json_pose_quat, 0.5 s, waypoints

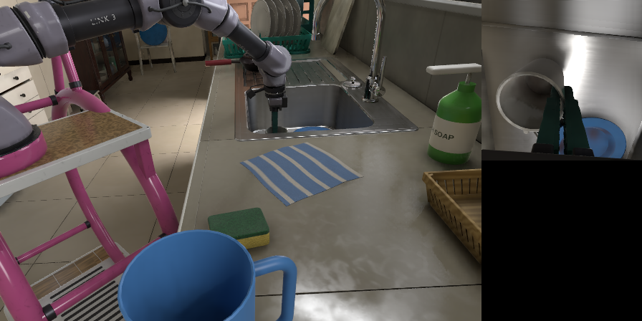R 304 665 800, -1 0 -100, -71 71 1, 4. Camera 976 -155 1291, -63 60 -49, 72 70 -6
{"arm": {"position": [0.304, 0.665, 0.800], "rotation": [0.004, 0.384, -0.923, -0.004], "gripper": 0.004}}

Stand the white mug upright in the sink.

{"arm": {"position": [0.303, 0.664, 0.796], "rotation": [0.003, 0.384, -0.923, -0.003], "gripper": 0.000}}
